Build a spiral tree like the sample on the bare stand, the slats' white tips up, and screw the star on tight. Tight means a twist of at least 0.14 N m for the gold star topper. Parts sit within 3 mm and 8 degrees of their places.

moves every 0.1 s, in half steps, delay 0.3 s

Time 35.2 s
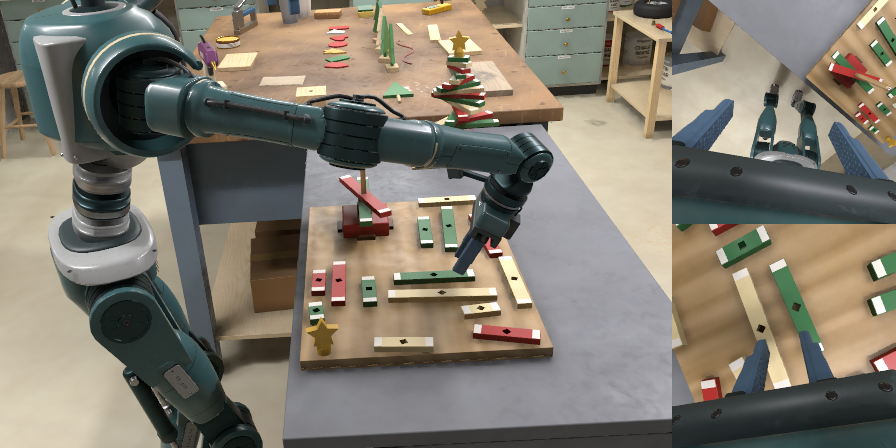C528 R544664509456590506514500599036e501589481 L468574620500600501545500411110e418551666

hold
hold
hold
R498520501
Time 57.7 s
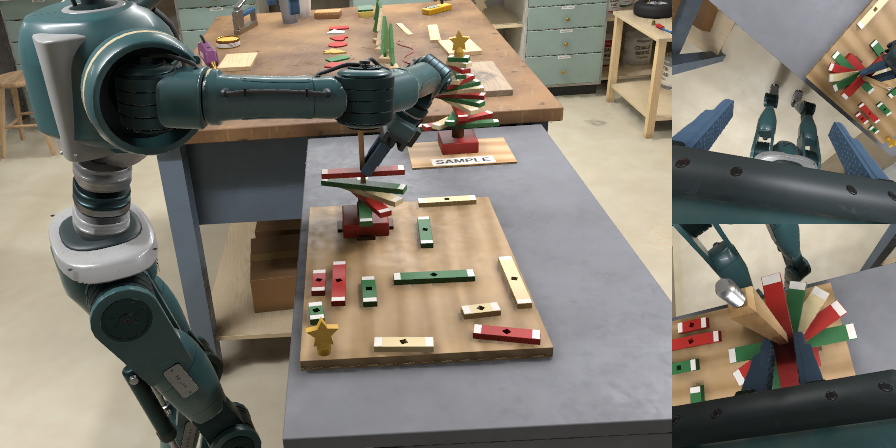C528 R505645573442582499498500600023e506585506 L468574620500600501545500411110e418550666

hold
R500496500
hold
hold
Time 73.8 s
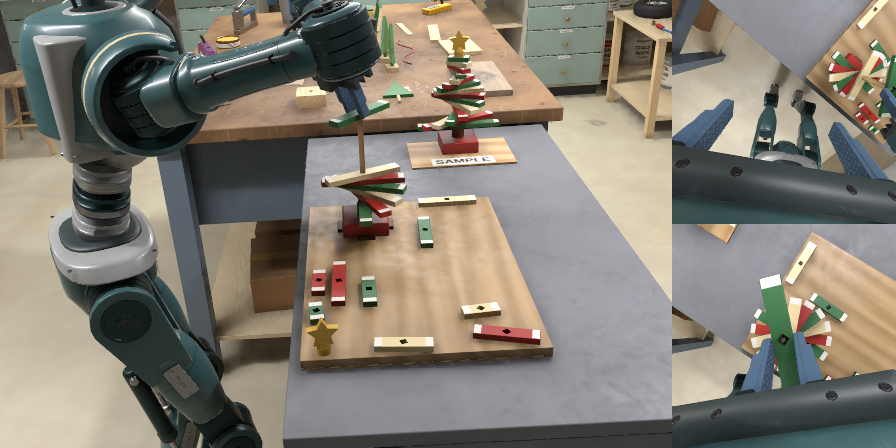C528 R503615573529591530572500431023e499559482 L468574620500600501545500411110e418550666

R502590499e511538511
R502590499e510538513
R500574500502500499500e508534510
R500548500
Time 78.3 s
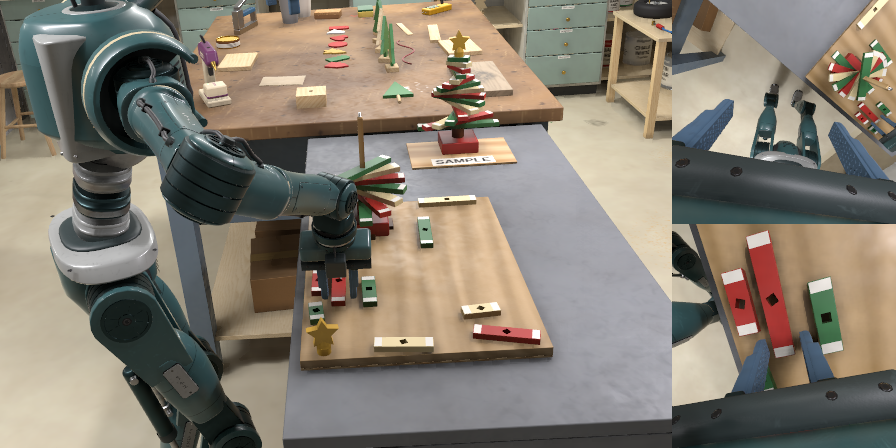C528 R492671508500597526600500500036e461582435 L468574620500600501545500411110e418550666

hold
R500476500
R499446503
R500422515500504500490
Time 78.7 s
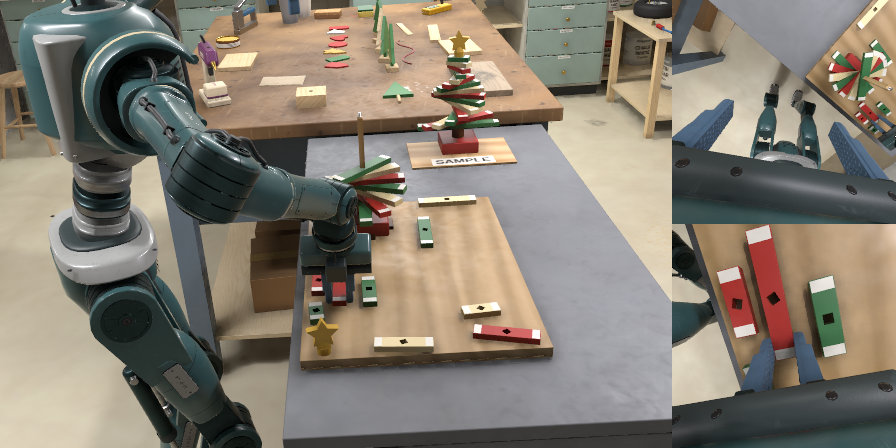C528 R492673508500597526600500500023e462582435 L468574620500600501545500411110e418550666

R501410528500508500500
R501402539500510500500
R499402541498512501500
R500400543498512501500
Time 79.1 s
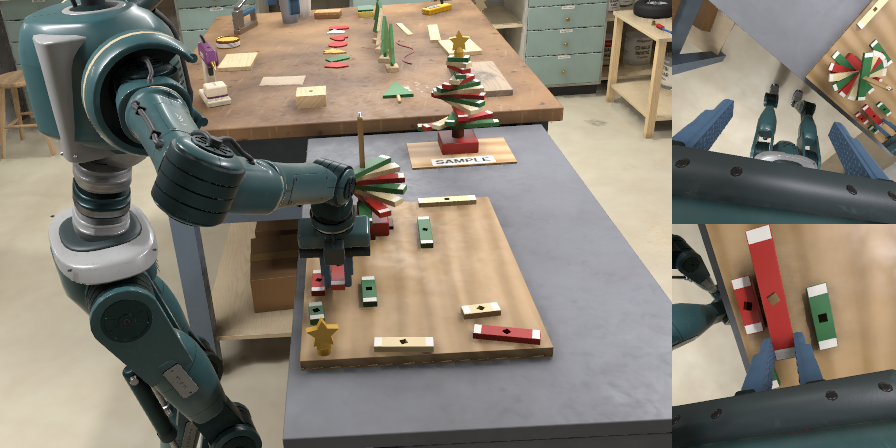C528 R492660510501597526600500498023e457582433 L468574620500600501545500411110e418550666

R501400545500512500500
R502402547500512500500
R502404549500512500500
R502408558500514500500
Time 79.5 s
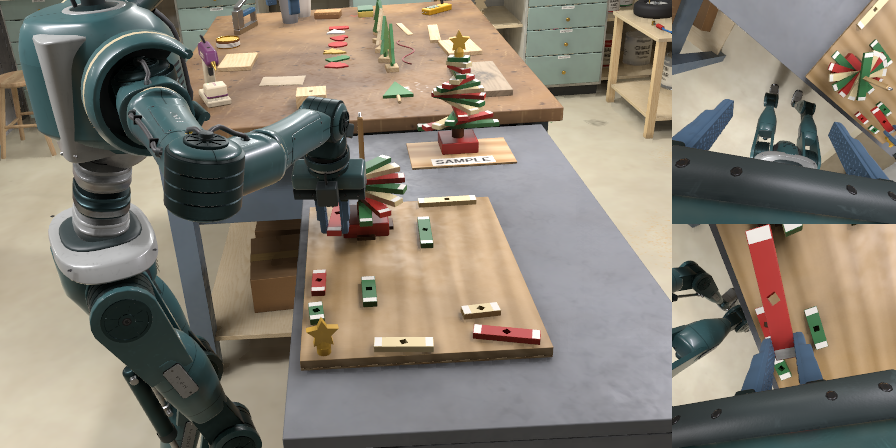C528 R492638519503597525599500489023e463580436 L468574620500600501545500411110e418550666

R502416568501514502500
R503432581501514502500e577444572
R503448592500516500500e576438586
R504470600499516498500e572446598
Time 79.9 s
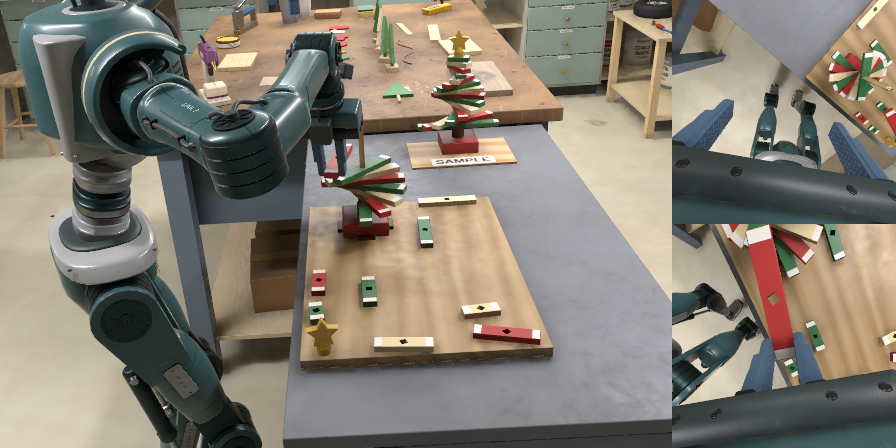C528 R492620528506597525598499480023e473576441 L468574620500600501545501411110e418550666

R503490602500514500500
R502504584502512499500
R500510558502508499500
R501508530
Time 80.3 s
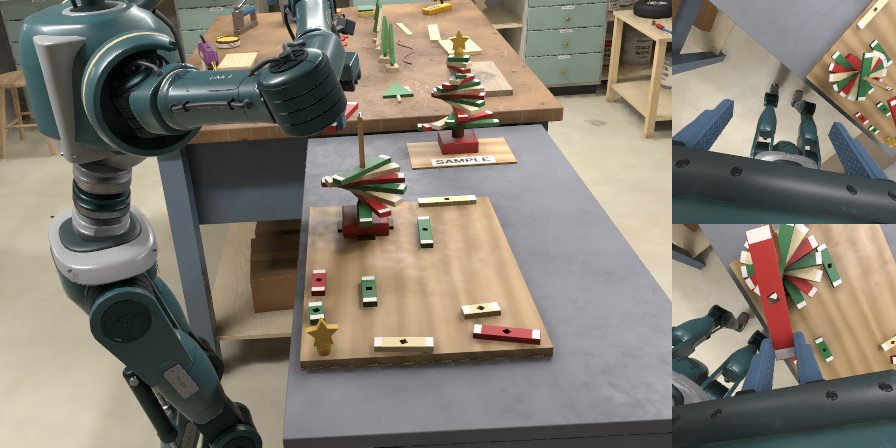C528 R493608551508597524595500468023e493562466 L468574620500600501545501411110e418550666

hold
hold
hold
R519502503
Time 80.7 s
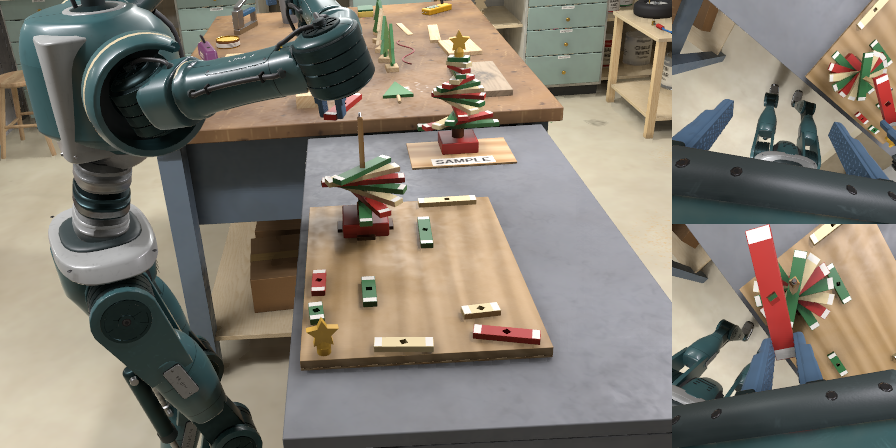C528 R493610561509597524593500463023e497561474 L468574620500600501545500411110e418550666

R536504505
R536510505
R525514503
R512518502
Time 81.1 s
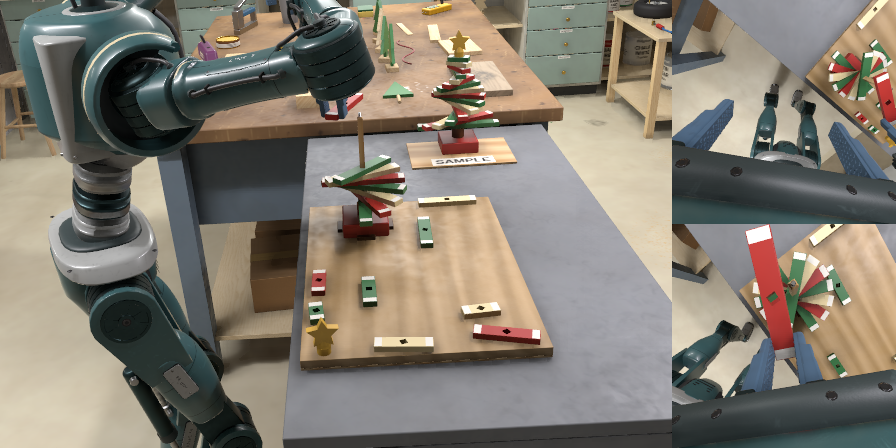C528 R495610562509597524593500464023e497562474 L468574620500600501545500411110e418550666

R502524499
R500528500
R500532500
R500550500
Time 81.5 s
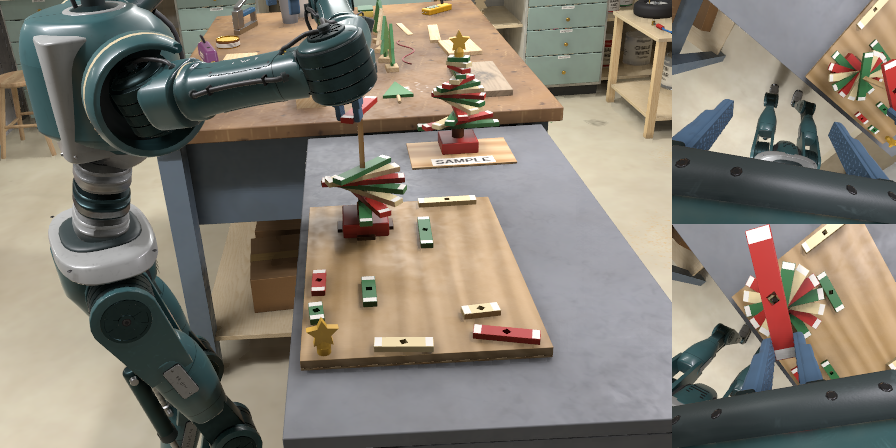C528 R500613562509597524593500464023e498564474 L468574620500600501545500411110e418550666

R502568499
R500580500e505526502
R500580500e505524502
R500564500
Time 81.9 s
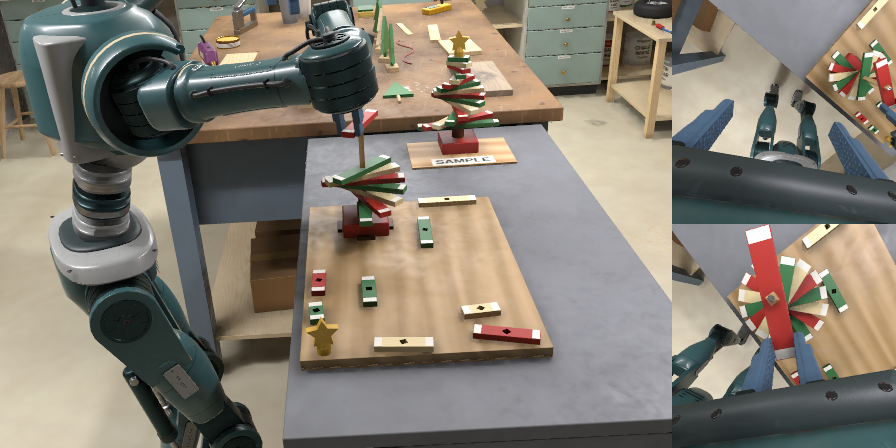C528 R500623562509597524593500464023e499568474 L468574620500600501545500411110e418550666

R500544500
R500522500
R502510499500500500514
R502502499500500500513
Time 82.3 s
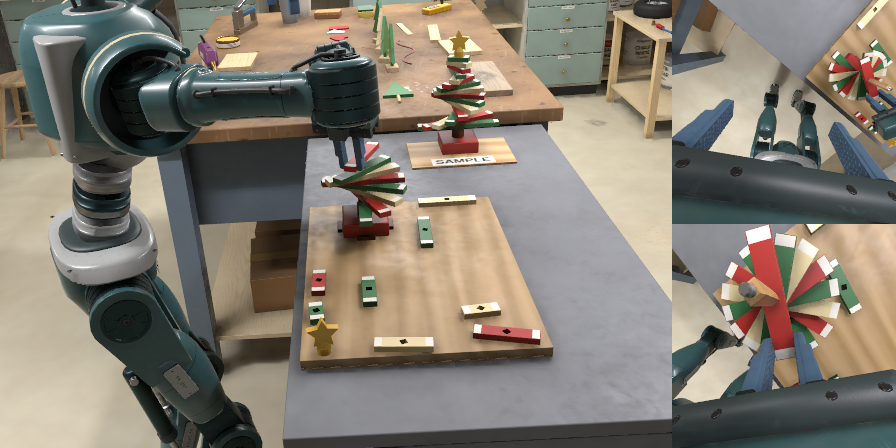C528 R500637562509597524593500464023e499572475 L468574620500600501545500411110e418550666

R500500500
hold
hold
hold
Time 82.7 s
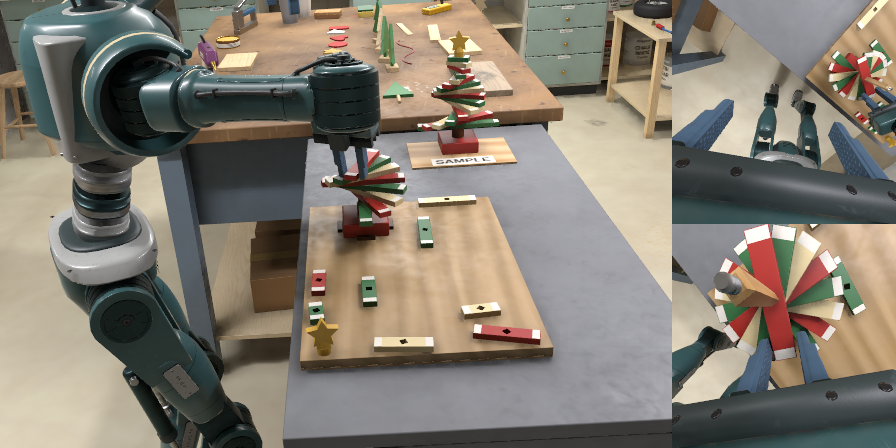C528 R500640562509597524593500464035e500574475 L468574620500600501545500411110e418550666

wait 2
R500476496
R506456487500504500500
R528454473498514501500
R553468466494524502500
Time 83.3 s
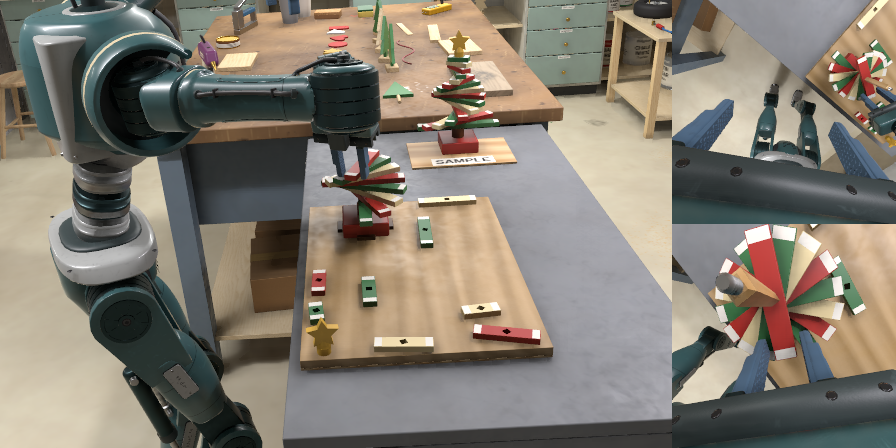C528 R500640562509597524593500464036e500574475 L468574620500600501545500411110e418550666

R567482468493530505500
R572492480493534505500
R570496497493536503500
R565498517493534503500e519486546
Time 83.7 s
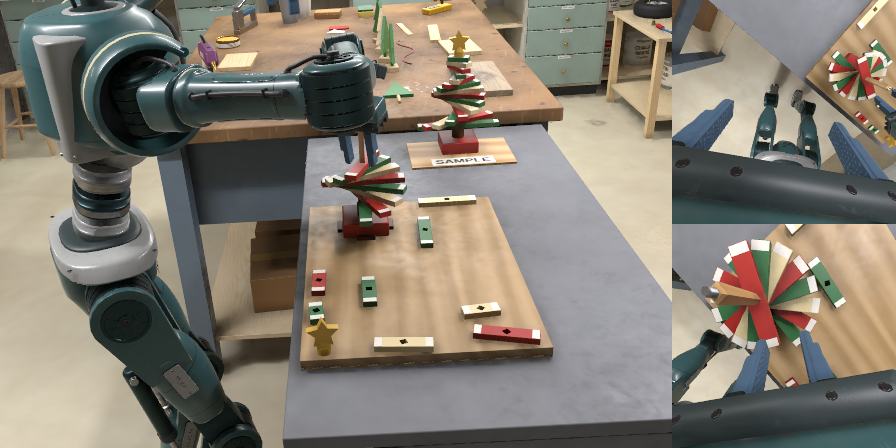C528 R508631556511597520588500452036e497571470 L468574620500600501545500411110e418550666

R559502539495534504500
R553508552495534504500
R542524556495534504500
R532536558495534504500
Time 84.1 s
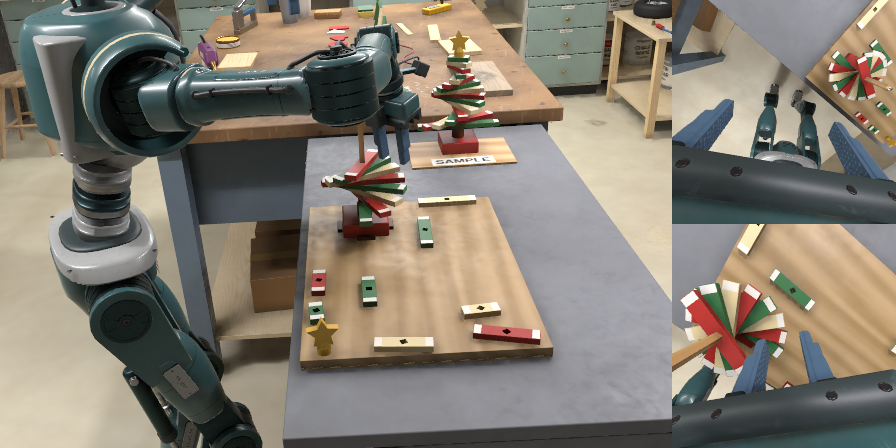C528 R521630556512598513575500434036e499570475 L468574620500600501545501411110e418550666

R525548557496534506500
R521554556496536506500
R517560553498536505500
R513564553498534505500
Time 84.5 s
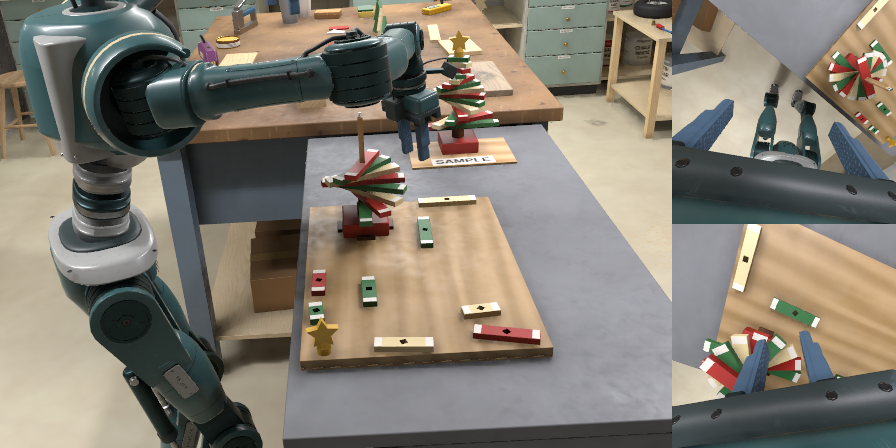C528 R530635568510599507556500417036e504570492 L468574620500600501545501411110e418550666

R512568551498534505500
R510570552498534505500
R510570550498532505500
R509566548500532504500
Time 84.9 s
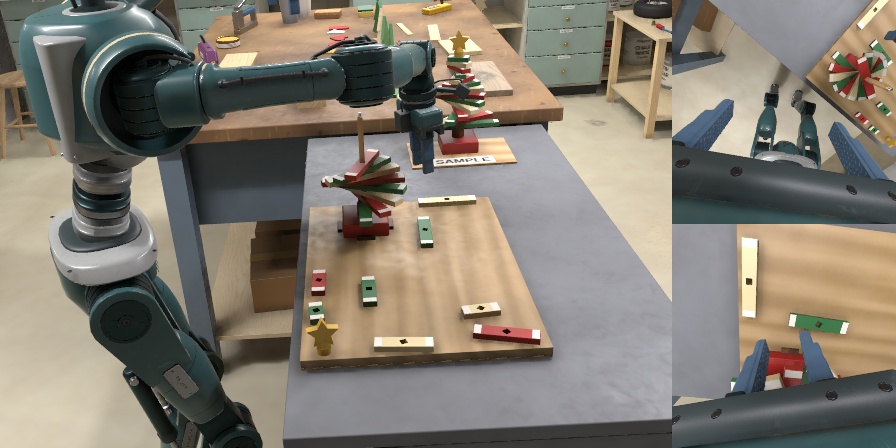C528 R534647579506600502532500405036e506577509 L468574620500600501545501411110e418550666

R506554541502526504500
R505538528502518504500
R503520514
R500506504500502500500
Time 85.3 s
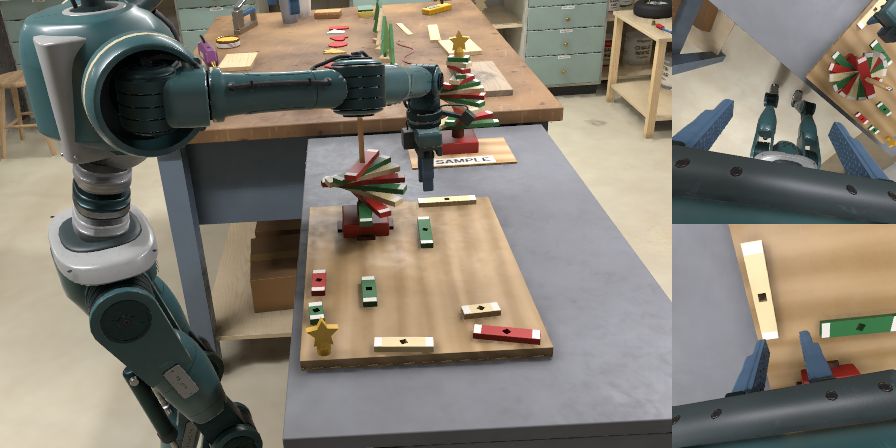C528 R536662590502600500507499400036e503587525 L468574620500600501545501411110e418550666

R501500502
hold
hold
R500522500500498500500
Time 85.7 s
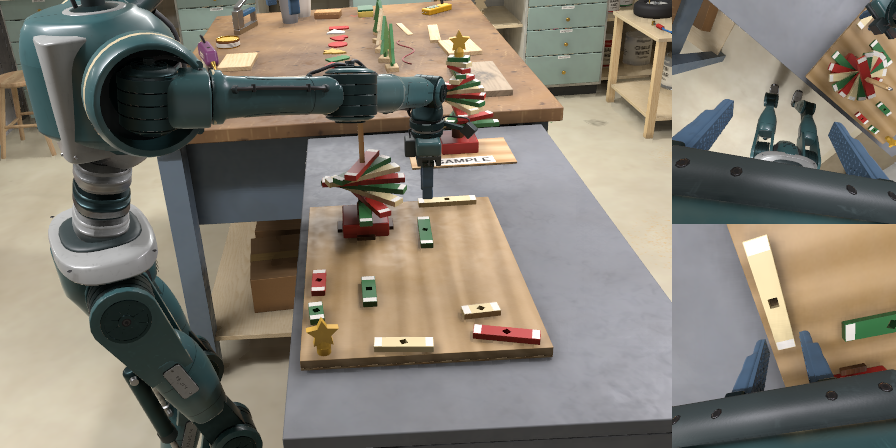C528 R536667594500600500499500400036e500591532 L468574620500600501545500411110e418551666

R500540500500494500500
R498534501
R500516500500498500480
R500506500
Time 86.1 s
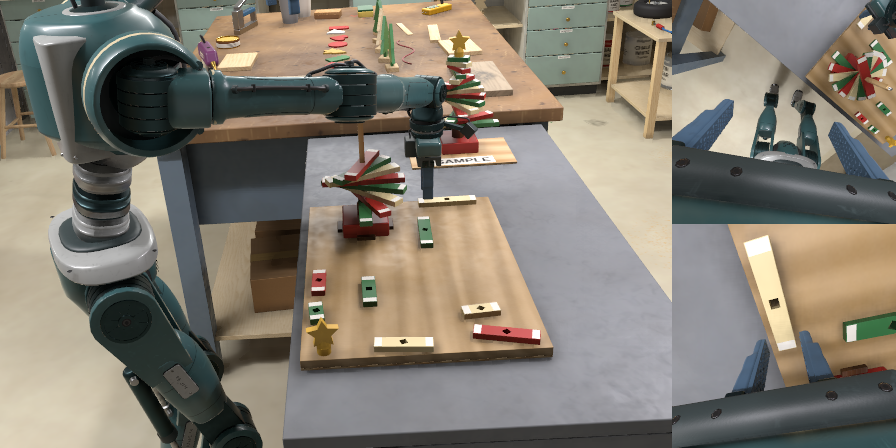C528 R537669594500600500499500400036e500592532 L468574620500600501545500411110e418551666

R500504500
hold
hold
hold
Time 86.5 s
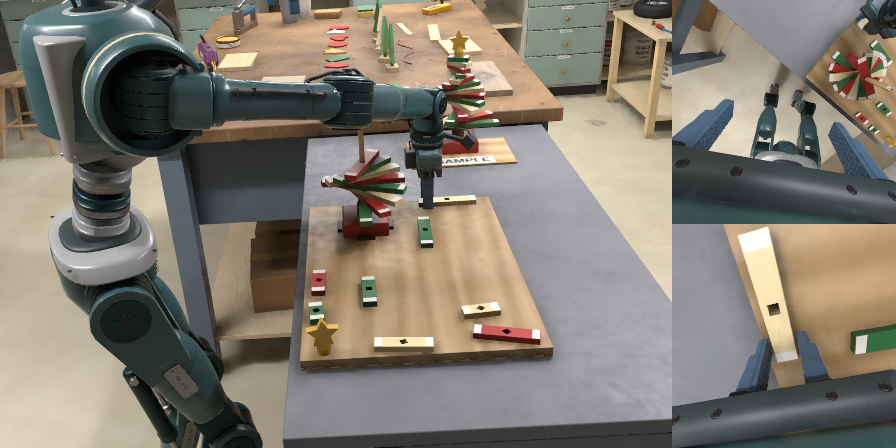C528 R537674594500600500502500400026e499595534 L468574620500600501545500411110e418551666

hold
R499476498500500500490
R499452498500498500500
R496436495500486500500
R490434491500474500500
R490436487500466500500
